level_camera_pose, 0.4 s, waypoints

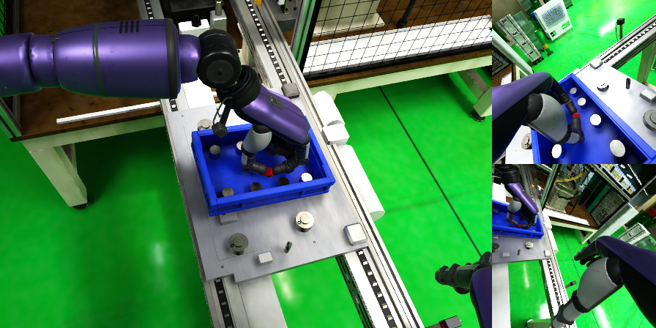R 310 581 75, 0 100 0, 48 0 88, 168, tips 26 -18 216, 37 182 218, 7 183 219, -22 184 213, -49 181 180. L 116 834 487, -7 98 -18, -99 -9 -10, 1, tips 29 -61 195, 31 -98 197, 11 -78 112, -17 -74 100, -38 -72 91. Camera 864, 6 85 52, 100 -7 0
R577645269500600500548500588168t500500500i500500500m500500500r500500500l500500500 L529708372493598482401491490001t500500500i500500500m500500500r500500500l500500500

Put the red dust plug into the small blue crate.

L529709372493598482401491490012t500509500i499489500m500500504r500501503l500501502
